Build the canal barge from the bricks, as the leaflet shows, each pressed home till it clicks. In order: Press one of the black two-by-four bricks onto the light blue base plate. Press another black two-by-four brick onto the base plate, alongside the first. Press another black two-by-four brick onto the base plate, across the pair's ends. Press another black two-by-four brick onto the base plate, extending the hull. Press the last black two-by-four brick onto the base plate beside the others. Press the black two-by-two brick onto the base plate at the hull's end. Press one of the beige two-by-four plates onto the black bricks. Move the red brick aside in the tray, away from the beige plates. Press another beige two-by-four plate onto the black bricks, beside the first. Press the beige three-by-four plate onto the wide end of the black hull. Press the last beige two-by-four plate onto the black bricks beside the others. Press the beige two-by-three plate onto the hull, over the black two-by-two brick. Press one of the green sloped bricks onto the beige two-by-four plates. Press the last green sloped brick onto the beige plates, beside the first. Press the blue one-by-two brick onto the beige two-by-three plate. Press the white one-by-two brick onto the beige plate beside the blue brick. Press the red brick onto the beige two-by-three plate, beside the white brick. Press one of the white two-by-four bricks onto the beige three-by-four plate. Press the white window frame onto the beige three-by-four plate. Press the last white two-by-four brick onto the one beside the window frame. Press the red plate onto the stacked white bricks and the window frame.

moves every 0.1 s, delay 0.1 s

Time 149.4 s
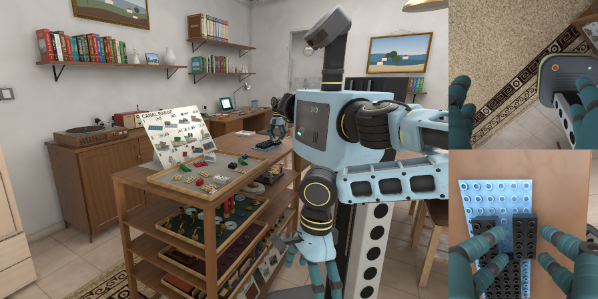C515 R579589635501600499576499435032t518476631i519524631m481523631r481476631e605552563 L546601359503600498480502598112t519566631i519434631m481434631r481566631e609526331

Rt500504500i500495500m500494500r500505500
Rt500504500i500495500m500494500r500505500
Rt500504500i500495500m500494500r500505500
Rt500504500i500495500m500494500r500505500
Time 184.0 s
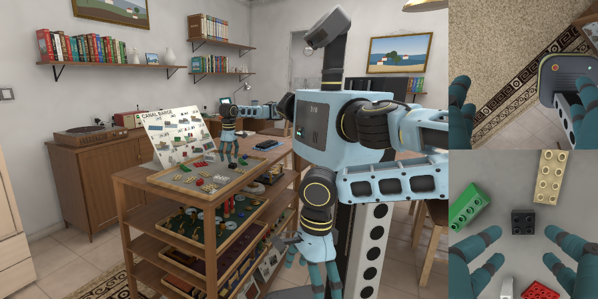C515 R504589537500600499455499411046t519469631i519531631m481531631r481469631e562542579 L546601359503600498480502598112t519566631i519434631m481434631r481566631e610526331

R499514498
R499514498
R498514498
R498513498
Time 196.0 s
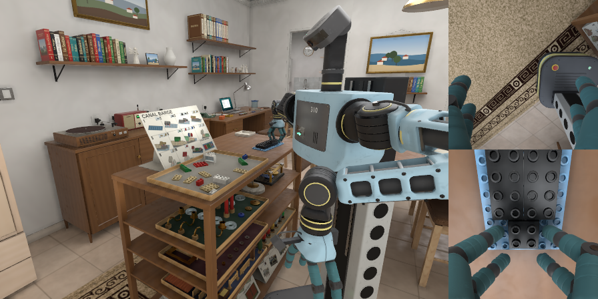C515 R583596651498600499424499565041t519472631i519529631m481525630r481475630e589549573 L546601359503600498480502598112t519566631i519434631m481434631r481566631e610527331

hold
R499497496m500501500r500499500
R499493496
R499488496
R498484496501500499500
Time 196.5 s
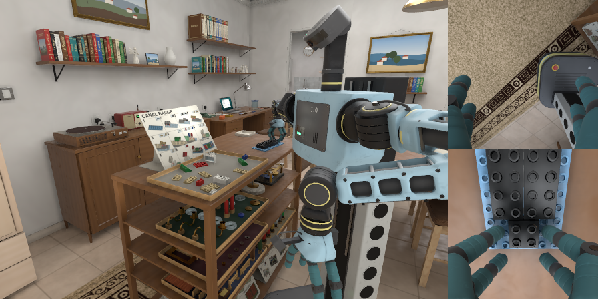C515 R583595651498600499424499565040t519472631i519528631m481528631r481473631e589549574 L546601359503600498480502598112t519566631i519434631m481434631r481566631e610527331

R498484496
R498487496
R498491497501500499500
hold
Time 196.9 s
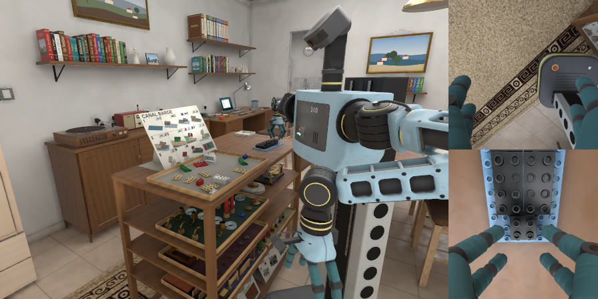C515 R583590651499600500424499565040t519472631i519528631m481528631r481472631e590547574 L546601359503600498480502598112t519566631i519434631m481434631r481566631e610527331

hold
Rt500505500i500494500m500495500r500504500
hold
Rt500505500
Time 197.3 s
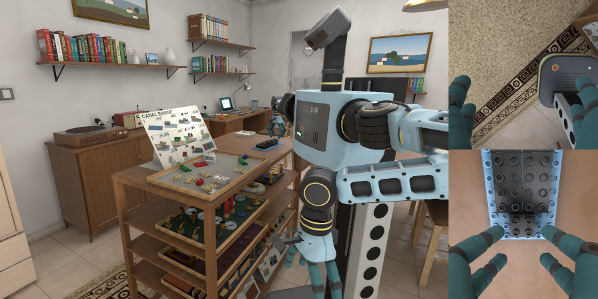C515 R583590651499600501424499565039t519472631i519527631m481527631r481473631e590547574 L546601359503600498480502598112t519566631i519434631m481434631r481566631e610527331

Rt500505500i500494500m500495500r500504500
Rt500505500i500494500m500495500r500504500
Rt500505500m500495500r500504500
Rt500505500i500494500m500495500r500504501
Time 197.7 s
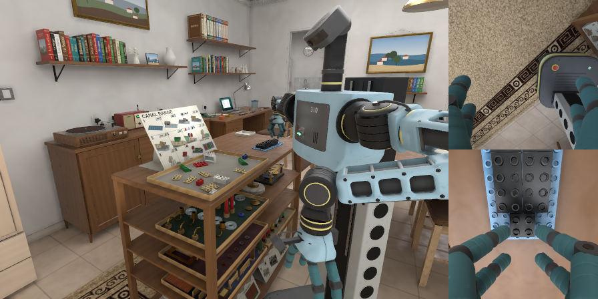C515 R583590651499600501424499565023t519480631i519519631m481520631r481478631e590547574 L546601359503600498480502598112t519566631i519434631m481434631r481566631e610527331

Rt500505500i500494500m500495500r500504501
Rt500505500i500494500m500495500r500504500
Rt500505500i500494500m500495500r500505500
Rt500505500i500494500m500495500r500506500
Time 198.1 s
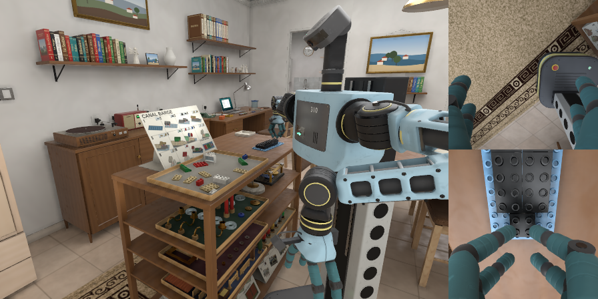C515 R583590651499600501424499565011t519486631i519513631m481515631r481483631e590547574 L546601359503600498480502598112t519566631i519434631m481434631r481566631e610527331

Rt500505500i500494500m500495500
Rt500505500i500494500m500495500r500505500
Rt500505500m500495500r500506500
Rt500505500m500495500
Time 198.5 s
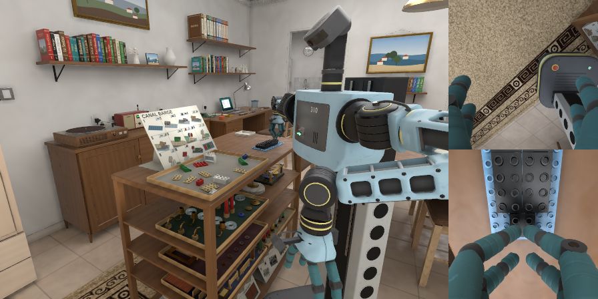C515 R583590651499600501424499565000t519492631i519506632m481509631r481489631e590547574 L546601359503600498480502598112t519566631i519434631m481434631r481566631e610527331

Rm500495500r500505499
Rt500504499i500494498m500497499
Rt500511494i500483491m500487493r500514493
Rt500516491i500475486m500479488r500523488
Rt500523485i500466475m500469478r500532478
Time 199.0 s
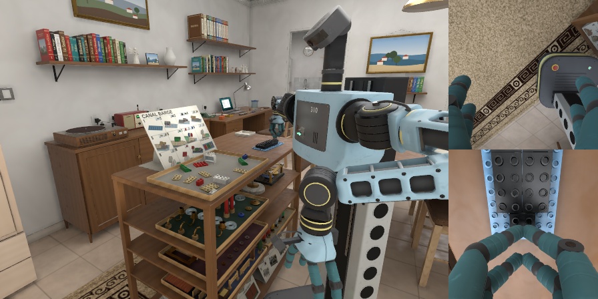C515 R583590651499600501424499565000t519495631i519506632m481505630r481494631e590547574 L546601359503600498480502598112t519566631i519434631m481434631r481566631e610527331

Rt500523486i500466475
R499501496t500522486r500531478
R499503495
R500506494
R500508494
R499509495
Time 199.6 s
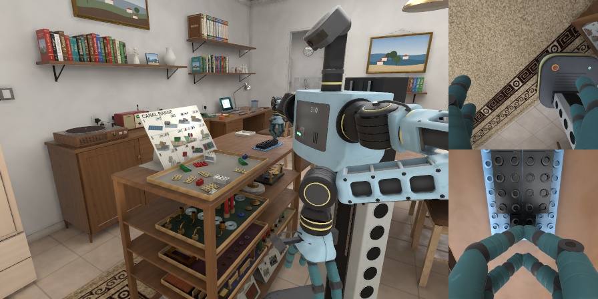C515 R583590651499600501424499565000t519496630i519506632m481504630r481494630e590548574 L546601359503600498480502598112t519566631i519434631m481434631r481566631e610527331

R499511496
R499511496
hold
R500509496i500467476
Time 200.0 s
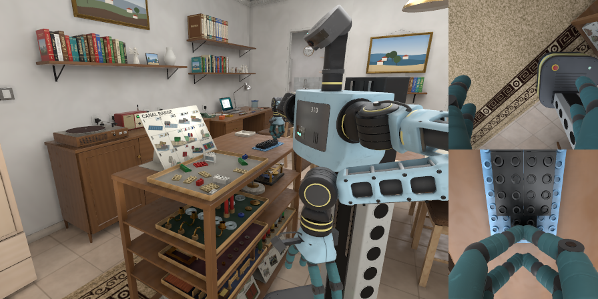C515 R583592651499600501424498565000t519496631i519505631m481504630r481494630e590548574 L546601359503600498480502598112t519566631i519434631m481434631r481566631e609527331

R500510496
hold
R500511497
hold
Ri500467477
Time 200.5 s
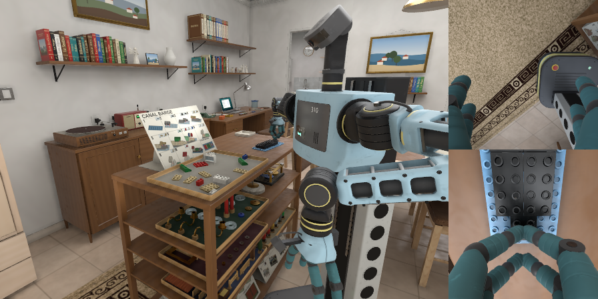C515 R583592651498600501424498565000t519496630i519505631m481504630r481494630e590548574 L546601359503600498480502598112t519566631i519434631m481434631r481566631e609527331

hold
R499512497
hold
hold
hold
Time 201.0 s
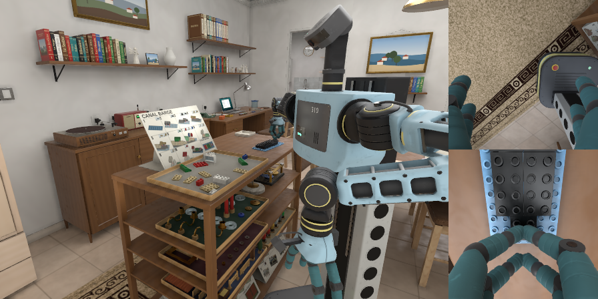C515 R583592651498600501424498565000t519496630i519505631m481504630r481494630e589547574 L546601359503600498480502598112t519566631i519434631m481434631r481566631e609527331

R500511497
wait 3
R500513496
R499514496
R499515496
hold
hold
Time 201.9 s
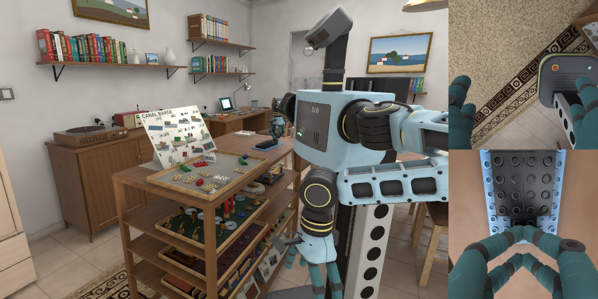C515 R583592651498600501424498565000t519496630i519505630m481504630r481494630e589548574 L546601358503600498480502598112t519566631i519434631m481434631r481566631e609527331

R499515497
R500516497
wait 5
R499515497
hold
hold
R499503498500500499500
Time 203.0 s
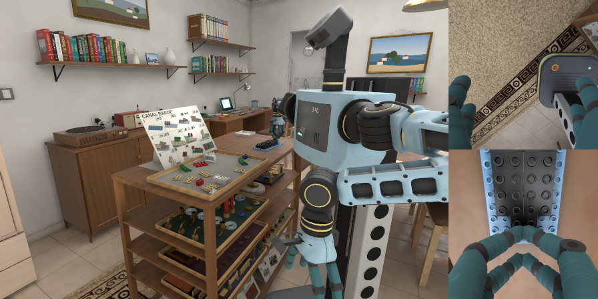C515 R583592651497600500424498565000t519496630i519505630m481504630r481494630e589547574 L546601358503600498480502598112t519566631i519434631m481434631r481566631e609527331

R499502497500500498500
R499496497
R499489496
R499488496501496498500
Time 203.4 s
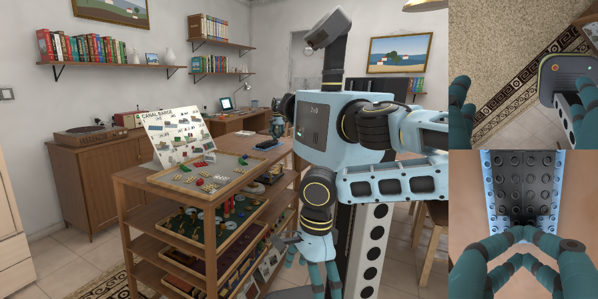C515 R583592651498600499424499565000t519496630i519506631m481504630r481494630e589547574 L546600359503600498480502598112t519566631i519434631m481434631r481566631e609527331

R499488495501492499500
R497491494501485500500i500466476
R496492493500480500500
R493492493500477500500
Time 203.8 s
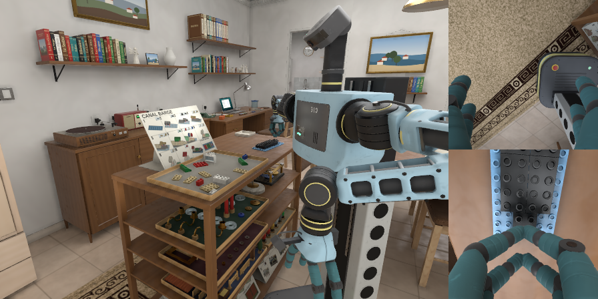C515 R583588651499600500418499557000t519496630i519506631m481504630r481494630e591546574 L546601359503600498480502598112t519566631i519434631m481434631r481566631e610527331

R491492492500475500500
R488492490500474501500
R486492488500474501500
R482493486500474501500
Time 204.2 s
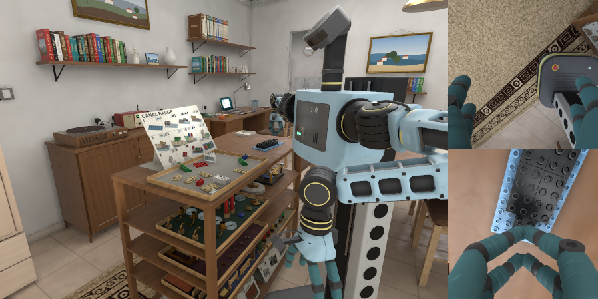C515 R580585649499600500406499533000t519496630i519506631m481504630r481494630e592546573 L546600359503600498480502598112t519566631i519434631m481434631r481566631e610527331

R479493484500474500500i500467477r500530479e497502500
R476494482500474500500t500515492i500474484m500477486r500523486
R474494480500475500500t500502498i500492495m500494496r500507496
R473494477500475501500t500493501i500505500m500506501r500495501
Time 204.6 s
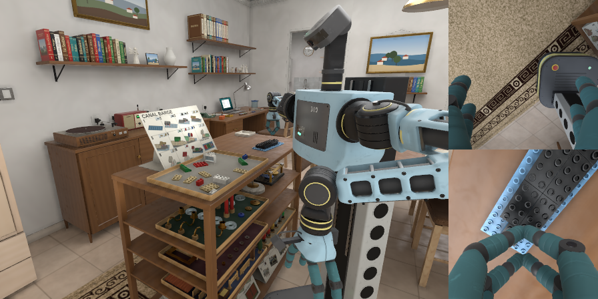C515 R574583645499600500400499505000t519496630i519506631m481504630r481494630e593547572 L546600359503600498480502598112t519566631i519434631m481434631r481566631e609526331

R471493474499474501500t500492501i500507500m500508501r500494501
R469494471499474501500t500493501i500508501m500508501r500493501
R467495469499474501500t500494500i500507500m500507500r500494500
R465496466499474501500t500496500i500505500m500505500r500495500
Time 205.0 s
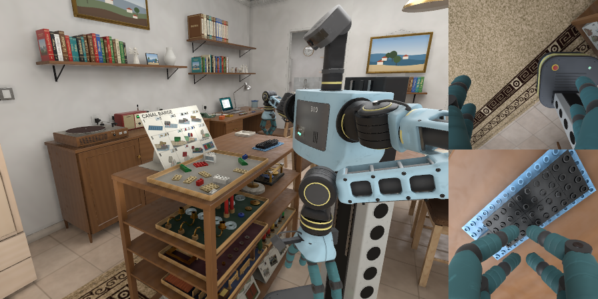C515 R566581638498600500403498478009t519488631i519512631m481512631r481488631e595550570 L546601359503600498480502598112t519566631i519434631m481434631r481566631e609526331

R465497463499474500500t500495500i500505500m500505500r500495500
R464497460499474500500m500504500r500496500
R464496459499474501500t500495500i500505500m500505500r500495500
R465496459499474501500t500497500e502502499
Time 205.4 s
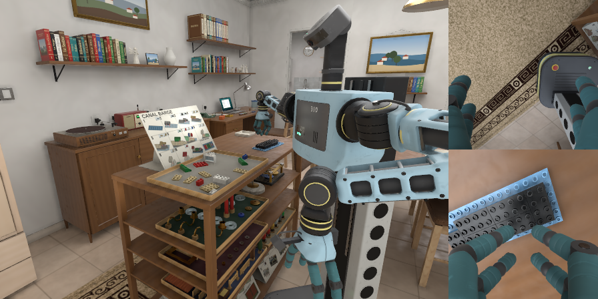C515 R555580627499600499413499451019t519482631i519517631m481517631r481483631e596552569 L546601359503600498480502598112t519566631i519434631m481434631r481566631e609526331

R465496459499475501500t500496500i500504500m500505500r500495500
R466498459499475501500i500503500m500503500
R466499458499474501500t500496500i500504500m500504500r500496500e500498501
R466500456499474501500r500497500
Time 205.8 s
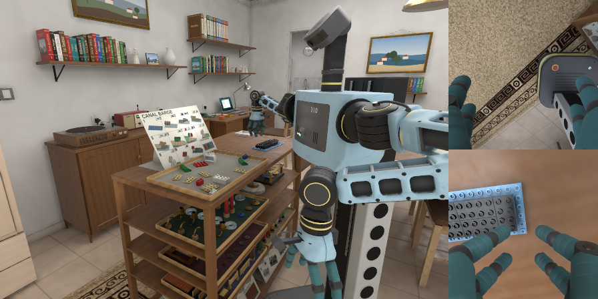C515 R544578615498600499429498429027t519478631i519522631m481522631r481478631e597554568 L546601359503600498480502598112t519566631i519434631m481434631r481566631e610527331

R467499455499474500500t500496500i500504500m500504500r500496500
R467499455499474500500
R468499455499474501500t500496500i500505500m500505500r500495500
R469499456499474501500
